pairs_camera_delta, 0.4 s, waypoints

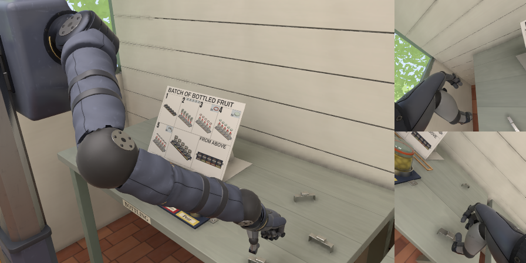R 160 281 905, 9 89 45, 57 -41 71, 15, tips 17 26 107, 17 68 107, 6 43 74, -10 40 66, -21 39 60. L -485 -222 1537, 6 92 40, -36 39 -85, 69, tips 16 -5 125, 23 -88 125, 7 -89 126, -10 -40 66, -21 -39 60. Base. Camera 700, -6 -92 -40

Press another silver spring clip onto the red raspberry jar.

R: position x=+2 y=+26 z=+5 rotation rx=+0.0 ry=-0.5 rz=-0.2 grip=+1 thumb thumb_x=+0 thumb_y=-1 thumb_z=-1 index index_x=+0 index_y=+0 index_z=+0 middle middle_x=+0 middle_y=+0 middle_z=+0 ring ring_x=+0 ring_y=+0 ring_z=+0 little little_x=+0 little_y=+0 little_z=+0 | L: position x=+1 y=+0 z=+1 rotation rx=+0.0 ry=+0.1 rz=+0.2 grip=+1 thumb thumb_x=+0 thumb_y=+0 thumb_z=+0 index index_x=+0 index_y=+0 index_z=+0 middle middle_x=+0 middle_y=+0 middle_z=+0 ring ring_x=+0 ring_y=+0 ring_z=+0 little little_x=+0 little_y=-1 little_z=+0 | base forward=+0 left=+0 turn_left=+0.0
